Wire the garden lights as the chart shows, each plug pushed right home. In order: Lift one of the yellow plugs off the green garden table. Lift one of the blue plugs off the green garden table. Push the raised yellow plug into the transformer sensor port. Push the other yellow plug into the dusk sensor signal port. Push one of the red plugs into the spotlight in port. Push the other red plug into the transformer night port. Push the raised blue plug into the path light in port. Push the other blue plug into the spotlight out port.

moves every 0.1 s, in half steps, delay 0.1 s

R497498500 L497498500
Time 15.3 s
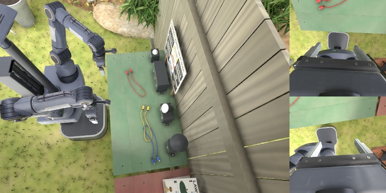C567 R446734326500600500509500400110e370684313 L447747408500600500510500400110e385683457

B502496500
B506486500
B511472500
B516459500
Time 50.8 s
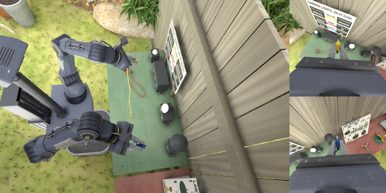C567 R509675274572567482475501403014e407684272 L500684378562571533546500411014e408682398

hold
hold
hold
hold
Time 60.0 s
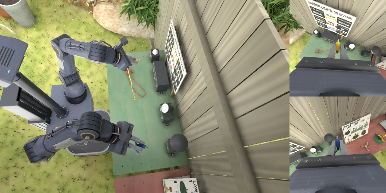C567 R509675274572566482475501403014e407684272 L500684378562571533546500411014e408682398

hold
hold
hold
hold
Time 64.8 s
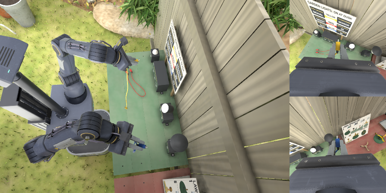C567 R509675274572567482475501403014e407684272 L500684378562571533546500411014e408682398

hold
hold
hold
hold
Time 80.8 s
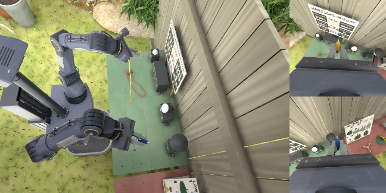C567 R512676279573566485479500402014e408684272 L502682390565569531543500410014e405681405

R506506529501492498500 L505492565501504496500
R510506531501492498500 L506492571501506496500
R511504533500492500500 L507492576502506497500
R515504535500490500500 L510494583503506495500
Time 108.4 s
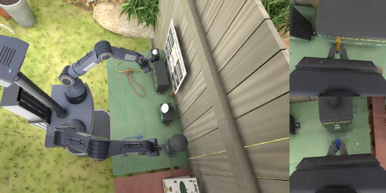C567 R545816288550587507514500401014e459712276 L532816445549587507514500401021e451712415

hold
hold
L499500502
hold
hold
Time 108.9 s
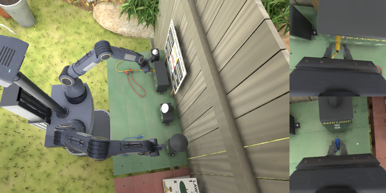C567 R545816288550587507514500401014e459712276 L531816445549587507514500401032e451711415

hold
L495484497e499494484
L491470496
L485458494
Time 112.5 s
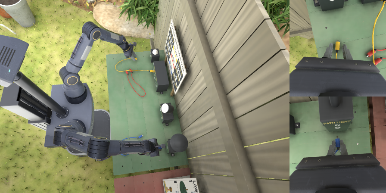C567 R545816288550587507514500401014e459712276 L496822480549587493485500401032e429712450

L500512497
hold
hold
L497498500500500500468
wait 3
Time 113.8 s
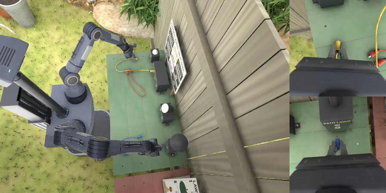C567 R545816288550587507514500401014e459712276 L496826480549587493485500401014e430714451

hold
hold
L500498497
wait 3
L498486503501498498500
L497472510501494498500
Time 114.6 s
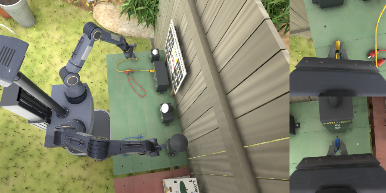C567 R545816288550587507514500401014e459712276 L496826480549587493485500401014e430714451

L498458520500488497500
L498454530500484497500
L499454543501482496500
L497462552501482496500
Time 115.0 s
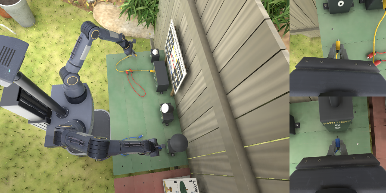C567 R545816288550587507514500401014e459712276 L496818484551586497493500400014e428710449

L494468564499482494500
L492470573501484496500
L493474579501484496500
L493478579501484496500
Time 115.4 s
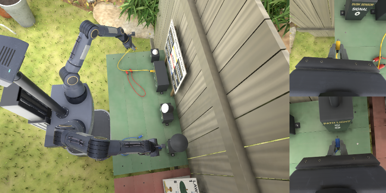C567 R545816288550587507514500401014e459712276 L495811499554584504507500400014e426710450

L493482579501484496500
L494484577501484496500e514526515
L497484584501482496500
L499484595502480497500
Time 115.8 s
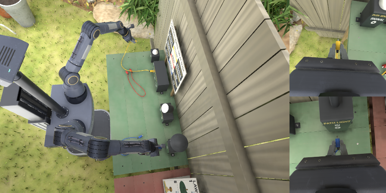C567 R545816288550587507514500401014e459712276 L494807516555583510518500402014e427714454

L501486596502480497500
L505488587502482497500
R498498499 L510488566501486496500
L514492539502490497500
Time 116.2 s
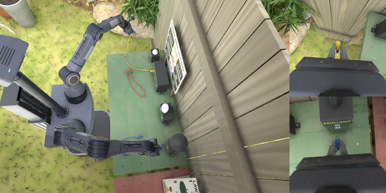C567 R545816288550587507514500401014e459712276 L495805535555582518531500405014e430724459

L517500507502496497500
L523508477502502497500
L530516448501508498500
L535522429501512498500
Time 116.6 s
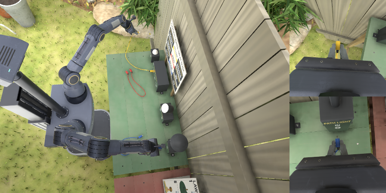C567 R545816288550587507514500401014e459712276 L500806535556580520533500406014e432728461

L538524419501512498500
L535524417500512500500
L529518418500512500500
L521512422500510500500e510480475
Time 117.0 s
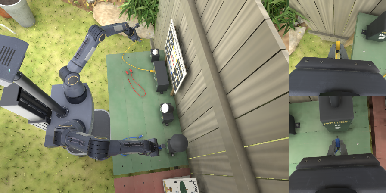C567 R545816288550587507514500401014e459712276 L507812519558580515524501403014e434724456

L516506426498508499500e509478474
L517506424499508502500
L516504426500508500500
L514504424500508500500
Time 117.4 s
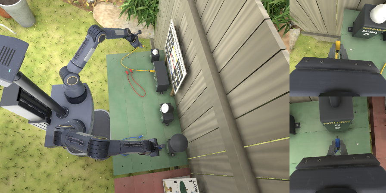C567 R545816288550587507514500401014e459712276 L512814503559580511518500402014e436719451

L512504425500506500500
L512504428500506500500
L516504436
L517504451
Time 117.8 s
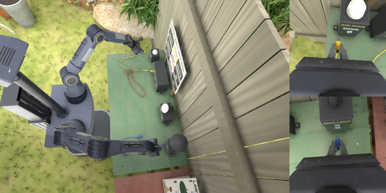C567 R545816288550587507514500401014e459712276 L515815488560580509514501401014e435715447

L518502464
L515502476
L509500487
hold
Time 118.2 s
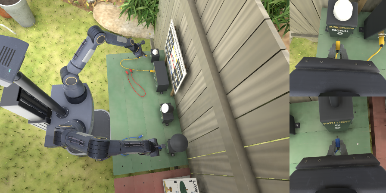C567 R545816288550587507514500401014e459712276 L518816482560580509514500401014e437714444

hold
hold
L504500498
L510500497
L512500496
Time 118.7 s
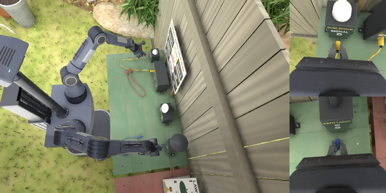C567 R545816288550587507514500401014e459712276 L520816481560580508514500401014e438714444

L513498499
L510500500
L507500500
hold
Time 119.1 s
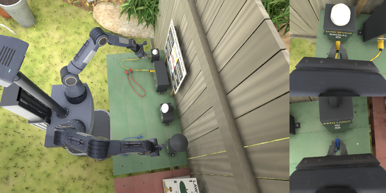C567 R545816288550587507514500401014e459712276 L522817481559580508514500401014e440716443

L500498500
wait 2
L500498500
L503496500
L504496498
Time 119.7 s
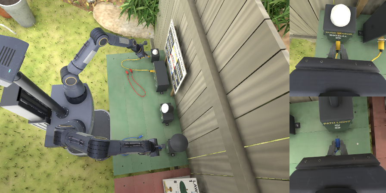C567 R545816288550587507514500401014e459712276 L523817481560580509514500401014e441716443

L506496499
L506498499
L508496499
L510496500
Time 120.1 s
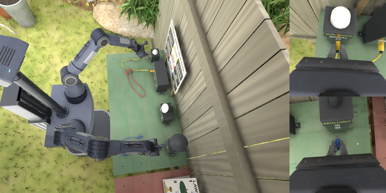C567 R545816288550587507514500401014e459712276 L524817482559580509514500401014e442717442

L513496499
L514496500
L516496499
L517496500
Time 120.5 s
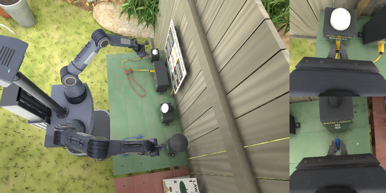C567 R545816288550587507514500401014e459712276 L525817482559581508514500401014e443718441

L514496500
L510496500
L507496500
L503496500
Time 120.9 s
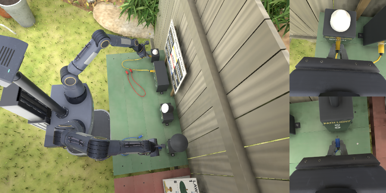C567 R545816288550587507514500401014e459712276 L526817482559581508514500401014e444718441

L498496496
L495496497
L493496495
hold
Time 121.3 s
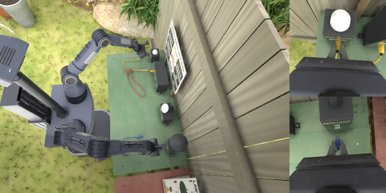C567 R546816288550587507514500401014e459712276 L526817482559580509514501401014e443718441

hold
L493496495500502500516
hold
hold
hold
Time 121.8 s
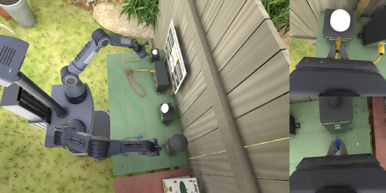C567 R545816288550587507514500401014e459712276 L526817481559580509514501401022e443717442

hold
hold
hold
hold
L493480500
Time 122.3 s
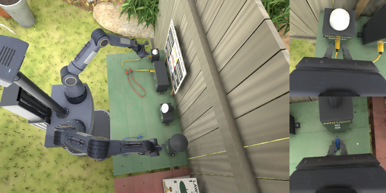C567 R545816288550587507514500401014e459712276 L525816481559580509513501401030e442717442

L486462500498498499500
L475444494498494499500
L466438489499490502500e481450462
L467444484499480504500e490450441
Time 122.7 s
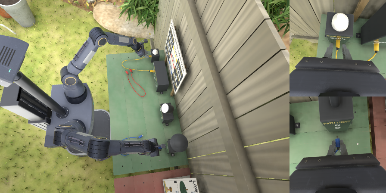C567 R545816288550587507514500401014e459712276 L523810481560580509515500401030e439712440

L471462482498468506500e505462430
L474474484498462506500e516474423
L476480485498462506500e522484420
L479488485498462506500e527494416
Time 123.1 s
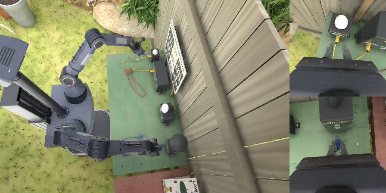C567 R545816288550587507514500401014e459712276 L517801478554582520535499406030e439703427

L480490483498462503500e532502413
L480490483498462503500e534510411
L480488483498462503500e531516412
L481490482498460503500e531524412
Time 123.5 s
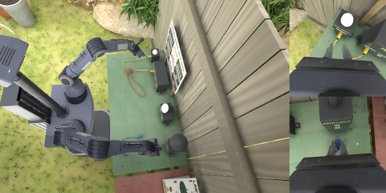C567 R545816288550587507514500401014e459712276 L512799475545584531559499419030e444703410

L481492482498460503500
L478494482498460503500
L478496482498462503500
L477498481499462502500
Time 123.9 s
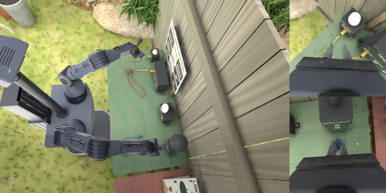C567 R545816288550587507514500401014e459712276 L509797471532585541579499439030e449708392

L475500480499462502497
L471500479499462502500
L469500478500462500500
L470504474500460500500
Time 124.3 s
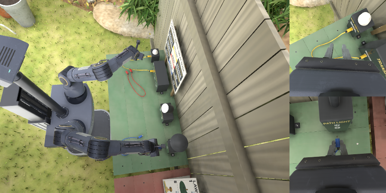C567 R545816288550587507514500401014e459712276 L504797467519586547593500462027e453715379

L469508471497462500500
L469510471497462500500e510548455
L468510472500462500500
L470510474500462500500
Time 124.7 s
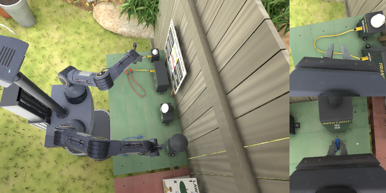C567 R545816288550587507514500401014e459712276 L498798461505587550599500490027e454724368

L471510475499462502500
L473514476499460502500
L475516480500462500500
L477522481498462499500
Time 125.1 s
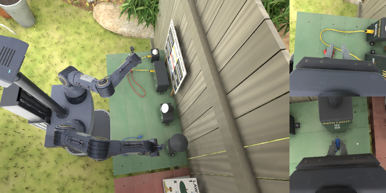C567 R545816288550587507514500401014e459712276 L492801455491587549598500518027e456732362

L477528484498462499500
L482538487500466500500
L484546491500472500500
L488538496499480502500
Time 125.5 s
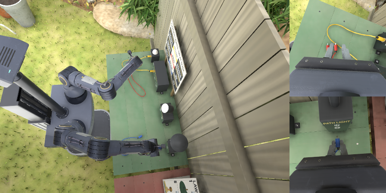C567 R545816288550587507514500401014e459712276 L488807451479587545590500543027e458739361

L494522498499488502500e509524504
L497508500e506516502
L497502500
hold
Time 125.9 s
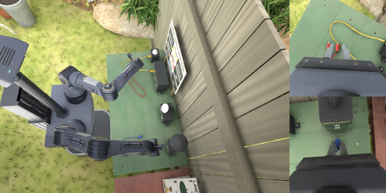C567 R545816288550587507514500401014e459712276 L487812451474587543585500552027e460744362

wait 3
L496498502
hold
hold
L499500502
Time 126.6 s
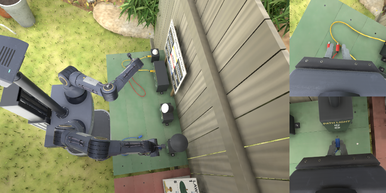C567 R545816288550587507514500401014e459712276 L486813451474587542585501552027e460744362

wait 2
L500506500
L501514498501498498500
L501524498
L501528498
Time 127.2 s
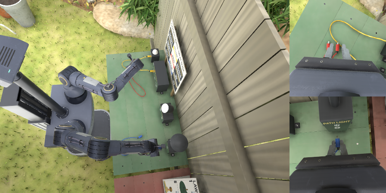C567 R545816288550587507514500401014e459712276 L487815451474586543585500553027e460745362

L501534498498498499500
L501534498
L500534500
L499528502
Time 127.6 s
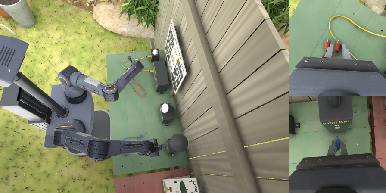C567 R545816288550587507514500401014e459712276 L487821450473587542584500554027e461748363

L499518502
L497510500
hold
hold
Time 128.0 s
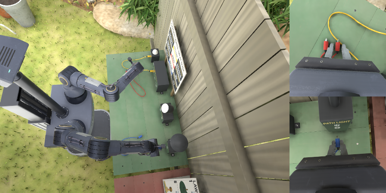C567 R545816288550587507514500401014e459712276 L487826450473587542584500554027e462750363

hold
L500498500500500500473
hold
L499500502
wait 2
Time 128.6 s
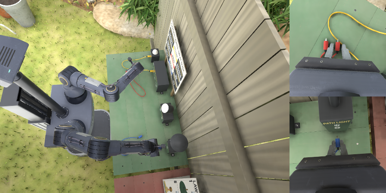C567 R545816288550587507514500401014e459712276 L488825450473587542584500554026e462751363

hold
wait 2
L501482496500502500500
L504464491500506500500e490488486
L514446480500512500500
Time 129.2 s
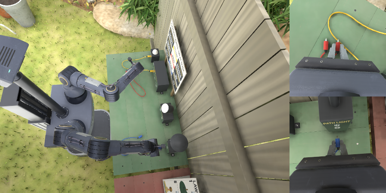C567 R545816288550587507514500401014e459712276 L488825450473587542585500553014e462750363

L522440469502520501500
L531442463502530501500
L534454463500536500500
L537466465500538500500
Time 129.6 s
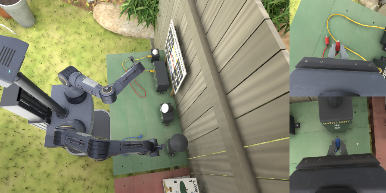C567 R545816288550587507514500401014e459712276 L492813444479586546591500541014e457744357

L537476465500538500500
L538480463500538500500e477484477
L537480462500538500500e479486478
L537482462500540500500
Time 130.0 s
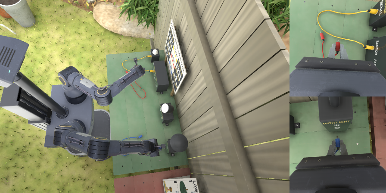C567 R545817288550587507514500401014e459712276 L501807436493586550599500514014e452739352

L534486463498540499500
L531492460498540499500
L530494455500538500500
L530496448500540500500
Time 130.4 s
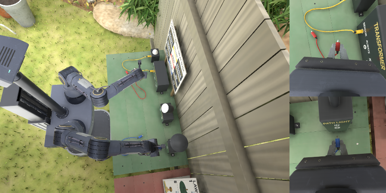C567 R545816288550587507514500401014e459712276 L508805428507587550599500485014e447734349

L527498445500538500500
L526500442498538499500e476484485
L524504441498540499500
L521504439500538500500
